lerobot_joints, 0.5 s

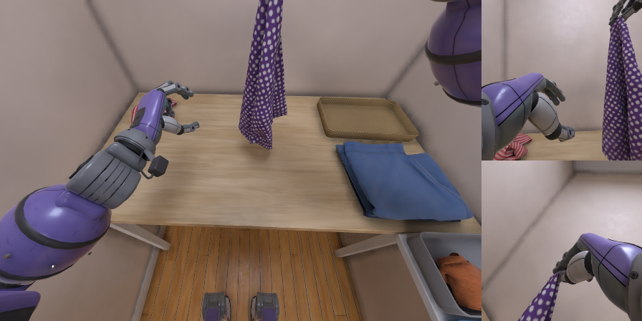R joints 93 45 -40 124 41 -50 41, 549 -51 1291, 67 47 -57, 47 33 82, 0, tips 13 40 125, 24 49 125, 7 52 126, -10 43 56. L joints 28 45 -23 142 -11 -46 82, 483 119 1059, 68 -49 -54, -71 -23 -67, 55, tips 15 -12 124, 23 -82 125, 6 -81 126, -10 -40 66. Torso joints 443. Base. Head 0 54. Camera 154 0 1317, 58 0 -81, 0 -100 0
{"right_j1.pos": 92.7, "right_j2.pos": 45.2, "right_j3.pos": -39.6, "right_j4.pos": 123.7, "right_j5.pos": 41.4, "right_j6.pos": -49.5, "right_j7.pos": 40.9, "right_grip.pos": 0, "right_thumb_x.pos": 13.1, "right_thumb_y.pos": 40.4, "right_thumb_z.pos": 125.4, "right_index_x.pos": 24.0, "right_index_y.pos": 48.8, "right_index_z.pos": 125.3, "right_middle_x.pos": 7.0, "right_middle_y.pos": 52.1, "right_middle_z.pos": 126.5, "right_ring_x.pos": -10.0, "right_ring_y.pos": 42.8, "right_ring_z.pos": 55.5, "left_j1.pos": 28.5, "left_j2.pos": 45.4, "left_j3.pos": -22.6, "left_j4.pos": 142.2, "left_j5.pos": -11.3, "left_j6.pos": -46.1, "left_j7.pos": 82.3, "left_grip.pos": 57, "left_thumb_x.pos": 15.2, "left_thumb_y.pos": -11.6, "left_thumb_z.pos": 124.3, "left_index_x.pos": 23.3, "left_index_y.pos": -81.5, "left_index_z.pos": 125.1, "left_middle_x.pos": 6.3, "left_middle_y.pos": -81.4, "left_middle_z.pos": 125.5, "left_ring_x.pos": -9.9, "left_ring_y.pos": -40.4, "left_ring_z.pos": 65.8, "t1.pos": 443.2, "forward.pos": 0.0, "left.pos": 0.0, "turn_left.pos": 0.0, "pan.pos": 0.1, "tilt.pos": 54.5}

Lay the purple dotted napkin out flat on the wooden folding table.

{"right_j1.pos": 92.7, "right_j2.pos": 45.2, "right_j3.pos": -39.6, "right_j4.pos": 123.7, "right_j5.pos": 41.3, "right_j6.pos": -49.6, "right_j7.pos": 40.9, "right_grip.pos": 0, "right_thumb_x.pos": 17.3, "right_thumb_y.pos": 61.9, "right_thumb_z.pos": 117.7, "right_index_x.pos": 20.6, "right_index_y.pos": 38.9, "right_index_z.pos": 121.5, "right_middle_x.pos": 5.7, "right_middle_y.pos": 42.4, "right_middle_z.pos": 121.6, "right_ring_x.pos": -10.0, "right_ring_y.pos": 42.8, "right_ring_z.pos": 55.4, "left_j1.pos": 22.9, "left_j2.pos": 40.1, "left_j3.pos": -18.7, "left_j4.pos": 142.0, "left_j5.pos": -9.6, "left_j6.pos": -46.7, "left_j7.pos": 92.1, "left_grip.pos": 57, "left_thumb_x.pos": 15.3, "left_thumb_y.pos": -11.7, "left_thumb_z.pos": 124.2, "left_index_x.pos": 23.3, "left_index_y.pos": -81.6, "left_index_z.pos": 125.1, "left_middle_x.pos": 6.3, "left_middle_y.pos": -81.5, "left_middle_z.pos": 125.5, "left_ring_x.pos": -9.9, "left_ring_y.pos": -40.4, "left_ring_z.pos": 65.9, "t1.pos": 443.3, "forward.pos": 0.0, "left.pos": 0.0, "turn_left.pos": 0.0, "pan.pos": 0.0, "tilt.pos": 54.5}
